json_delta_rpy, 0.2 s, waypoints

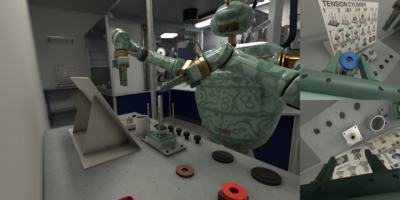R 478 -354 1072, 1 1 -100, 38 92 2, 74. L 489 -66 1066, 55 -71 -44, -79 -61 0, 45. Base. Camera 893 317 1125, -64 -74 -18, -75 66 -5

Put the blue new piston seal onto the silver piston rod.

{"right": {"position": {"x": -0.1, "y": 0.2, "z": 0.2}, "rotation": {"roll": 0.0, "pitch": 0.1, "yaw": 0.0}}, "left": {"position": {"x": 9.8, "y": -12.9, "z": -9.7}, "rotation": {"roll": -0.4, "pitch": -0.6, "yaw": 0.0}, "grip": 0.39}}
